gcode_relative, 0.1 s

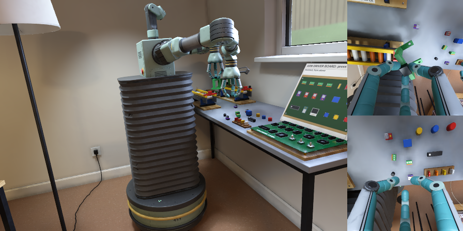R 360 -318 860, 0 0 -100, -59 -81 0, 30, tips 0 -23 147, 20 11 147, -20 12 146. L 382 -75 938, 0 -1 -100, 60 -80 1, 21, tips 0 17 146, 18 -10 146, -17 -10 146. Base. Camera -253 -1479 1093, 23 94 -24, 96 -26 -10

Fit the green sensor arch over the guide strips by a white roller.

T1 G91 G1 X0.0 Y0.0 Z0.0 A0.0 B0.0 C0.0 S29.5
T2 G91 G1 X-1.9 Y15.0 Z4.0 A0.0 B-0.2 C7.4 S6.9
